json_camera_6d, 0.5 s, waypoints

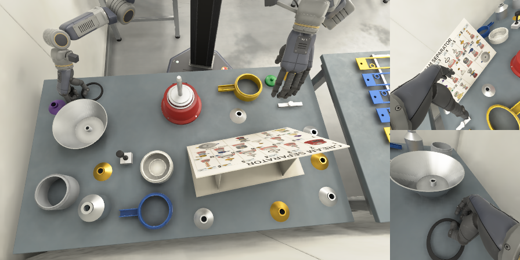R -465 -130 864, 35 45 82, -54 81 -22, 9, tips 17 30 107, 18 64 108, 6 43 75, -10 40 67, -22 39 59. L 246 -159 617, -2 33 94, 17 -93 33, 96, tips 15 12 123, 21 -106 124, 4 -106 125, -13 -107 122, -28 -104 102. Base. Camera 791, 2 -33 -94
{"right": {"position": [-0.465, -0.130, 0.864], "rotation": [0.767, 0.369, -0.525, -0.540, 0.813, -0.218], "gripper": 0.009, "thumb": [0.017, 0.030, 0.107], "index": [0.018, 0.064, 0.108], "middle": [0.006, 0.043, 0.075], "ring": [-0.010, 0.040, 0.067], "little": [-0.022, 0.039, 0.059]}, "left": {"position": [0.246, -0.159, 0.617], "rotation": [-0.985, -0.170, 0.035, 0.172, -0.930, 0.325], "gripper": 0.096, "thumb": [0.015, 0.012, 0.123], "index": [0.021, -0.106, 0.124], "middle": [0.004, -0.106, 0.125], "ring": [-0.013, -0.107, 0.122], "little": [-0.028, -0.104, 0.102]}, "base": [0.000, 0.000, 0.000]}

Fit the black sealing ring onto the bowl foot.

{"right": {"position": [-0.464, -0.127, 0.875], "rotation": [0.767, 0.369, -0.525, -0.540, 0.812, -0.219], "gripper": 0.004, "thumb": [0.017, 0.035, 0.107], "index": [0.018, 0.059, 0.108], "middle": [0.006, 0.043, 0.075], "ring": [-0.010, 0.040, 0.067], "little": [-0.022, 0.039, 0.059]}, "left": {"position": [0.246, -0.159, 0.617], "rotation": [-0.985, -0.170, 0.035, 0.172, -0.930, 0.326], "gripper": 0.096, "thumb": [0.015, 0.012, 0.123], "index": [0.021, -0.106, 0.124], "middle": [0.004, -0.106, 0.125], "ring": [-0.013, -0.107, 0.122], "little": [-0.028, -0.104, 0.102]}, "base": [0.000, 0.000, 0.000]}
